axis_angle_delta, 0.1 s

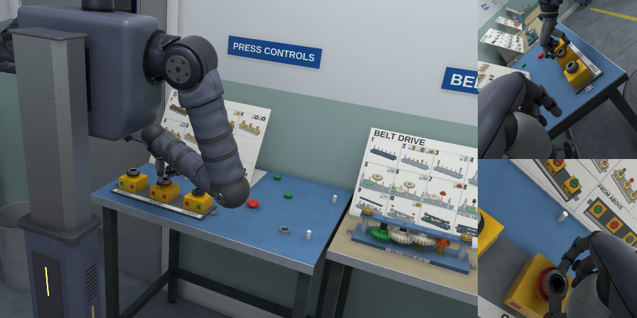R 327 -33 60, 0 0 -100, 100 -1 0, 16, tips 15 25 107, 18 67 109, 7 45 63, -11 43 55, -22 42 51. L 398 359 171, -5 -25 -97, 16 95 -26, 19, tips 15 -23 125, 15 -70 125, 6 -43 74, -10 -41 66, -22 -39 59. Camera -843 -676 700, 88 30 -38, 36 -93 8

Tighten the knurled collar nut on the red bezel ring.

right position: 0.0 0.1 0.0; rotation: 0.01 0.00 -1.00 5.7; gripper: 0.1; thumb: 0.8 2.0 -1.0; index: 0.3 -1.9 -1.1; middle: 0.0 0.0 0.0; ring: 0.0 0.0 0.0; little: 0.1 0.0 0.0
left position: 0.0 0.0 0.0; gripper: 1.9; thumb: 0.0 0.0 0.0; index: 0.0 0.1 0.0; middle: 0.0 0.0 0.0; ring: 0.0 0.0 -0.1; little: 0.0 0.0 -0.1
